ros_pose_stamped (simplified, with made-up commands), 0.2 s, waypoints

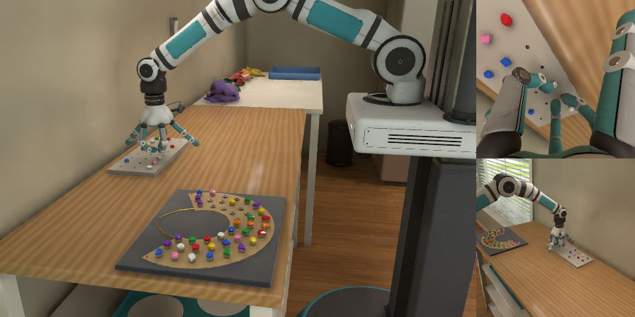R 729 -27 45, -1 0 -100, -8 100 0, 21, tips 0 -19 133, 113 -37 129, 11 15 132, -11 15 132, -113 -37 129. Base. Camera 257 1076 444, 18 -92 -34, -98 -19 -1
pose: {position: {x: 0.7288, y: -0.0268, z: 0.0450}, orientation: {x: 0.039, y: -0.999, z: -0.002, w: 0.005}}
gripper: {position: 0.0215}
thumb: {thumb_x: 0.0000, thumb_y: -0.0186, thumb_z: 0.1328}
index: {index_x: 0.1128, index_y: -0.0366, index_z: 0.1292}
middle: {middle_x: 0.0110, middle_y: 0.0153, middle_z: 0.1324}
ring: {ring_x: -0.0110, ring_y: 0.0152, ring_z: 0.1325}
little: {little_x: -0.1128, little_y: -0.0367, little_z: 0.1291}
base: {forward: 0.0000, left: 0.0000, turn_left: 0.000}

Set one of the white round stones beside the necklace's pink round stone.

pose: {position: {x: 0.7314, y: -0.0289, z: 0.0420}, orientation: {x: 0.041, y: -0.999, z: 0.000, w: 0.002}}
gripper: {position: 0.0216}
thumb: {thumb_x: 0.0000, thumb_y: -0.0187, thumb_z: 0.1320}
index: {index_x: 0.1131, index_y: -0.0367, index_z: 0.1290}
middle: {middle_x: 0.0114, middle_y: 0.0153, middle_z: 0.1333}
ring: {ring_x: -0.0109, ring_y: 0.0147, ring_z: 0.1330}
little: {little_x: -0.1125, little_y: -0.0368, little_z: 0.1288}
base: {forward: 0.0002, left: 0.0000, turn_left: 0.000}
